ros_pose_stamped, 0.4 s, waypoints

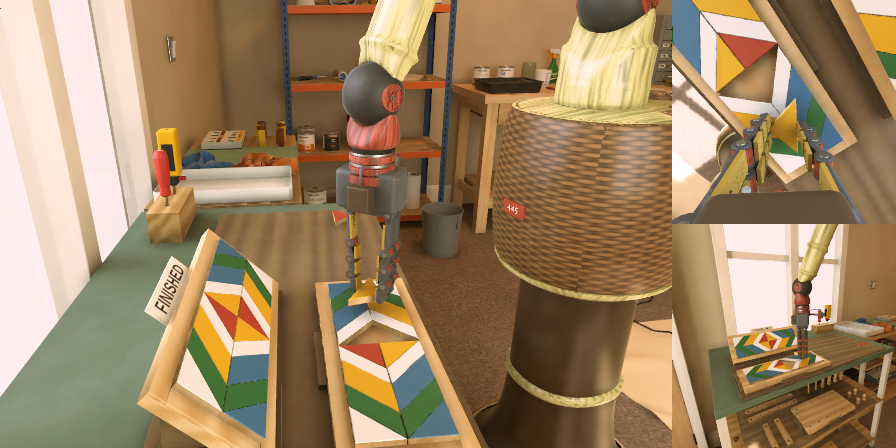R 564 135 83, 0 -1 -100, 67 -74 1, 34. Base. Camera 837 759 445, -31 -88 -37, -94 34 -1
pose: {position: {x: 0.5643, y: 0.1347, z: 0.0832}, orientation: {x: 0.933, y: 0.359, z: -0.003, w: 0.004}}
gripper: {position: 0.0342}
base: {forward: 0.0000, left: 0.0000, turn_left: 0.000}

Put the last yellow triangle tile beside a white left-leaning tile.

pose: {position: {x: 0.5981, y: 0.2018, z: 0.0750}, orientation: {x: 0.964, y: 0.265, z: 0.002, w: 0.001}}
gripper: {position: 0.0293}
base: {forward: 0.0002, left: 0.0004, turn_left: 0.000}
